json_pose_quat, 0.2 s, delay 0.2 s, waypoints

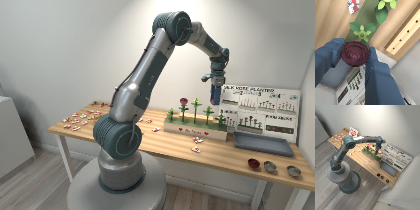R 556 -322 224, 0 0 -100, 97 22 0, 43. Base. Camera -375 -263 600, 87 26 -41, 27 -96 -2
{"arm": {"position": [0.556, -0.322, 0.224], "rotation": [0.002, 0.623, 0.782, -0.001], "gripper": 0.043}, "base": [0.000, 0.000, 0.000]}

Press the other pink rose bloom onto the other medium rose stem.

{"arm": {"position": [0.557, -0.320, 0.224], "rotation": [0.002, 0.624, 0.781, 0.002], "gripper": 0.033}, "base": [0.001, 0.000, 0.001]}
